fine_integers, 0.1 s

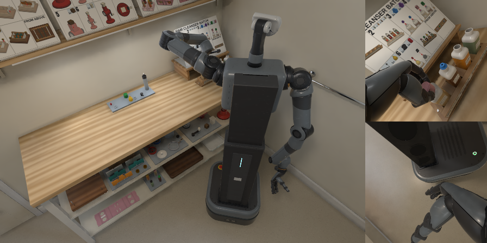R -119 -299 467, -80 -39 -47, 23 52 -82, 96, tips 17 -13 122, 29 106 123, 6 107 125, -18 107 121. L 541 316 1015, -1 1 -100, -91 -42 0, 23, tips 22 -28 123, 25 -67 124, 6 -66 124, -14 -43 56. Base. Camera -935 98 1896, 68 20 -70, 21 -97 -8
-11931,-29875,46684,-7980,-20651,9783,9600,1687,-1266,12195,2906,10597,12349,560,10690,12459,-1797,10681,12107,54059,31563,101452,-26475,16844,166,2252,2179,-2793,12316,2539,-6741,12420,560,-6649,12385,-1355,-4268,5631,0,0,0

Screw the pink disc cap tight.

-11928,-29879,46698,-7979,-20646,9787,9600,1683,-1259,12197,2905,10593,12350,560,10685,12460,-1797,10676,12109,54056,31690,101355,-22919,21534,17,710,1679,-4793,11716,2439,-5643,12128,560,-5871,12093,-1339,-4226,5656,-1,0,1
